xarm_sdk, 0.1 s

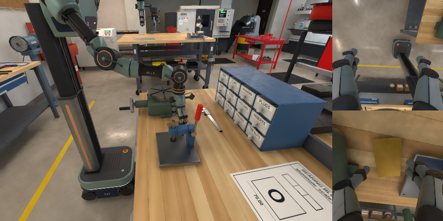R 561 -407 47, 0 0 -100, 23 -97 0, 81, tips 0 -49 146, 12 48 147, -12 48 147. L 412 361 456, 0 0 -100, 0 -100 0, 126, tips 0 75 145, 12 -74 147, -12 -74 147. Camera 422 -1073 499, 10 85 -51, 99 -12 -1
right.set_servo_cartesian([561.3, -407.5, 46.6, -179.8, 0.2, 13.1])
right.set_gripper_position(543)
right.move_thumb(0.0, -49.3, 145.6)
right.move_index(11.5, 48.5, 146.8)
right.move_middle(-11.5, 48.4, 146.7)
left.set_servo_cartesian([411.9, 361.0, 456.3, -180.0, 0.1, 0.0])
left.set_gripper_position(850)
left.move_thumb(0.0, 75.1, 145.4)
left.move_index(11.5, -74.1, 146.5)
left.move_middle(-11.5, -74.1, 146.5)

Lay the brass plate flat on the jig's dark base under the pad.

right.set_servo_cartesian([562.5, -408.4, 46.4, -179.8, 0.2, 13.1])
right.set_gripper_position(547)
right.move_thumb(0.0, -49.4, 145.5)
right.move_index(11.5, 48.8, 146.8)
right.move_middle(-11.5, 49.0, 146.7)
left.set_servo_cartesian([412.0, 361.0, 456.2, -179.9, 0.1, 0.0])
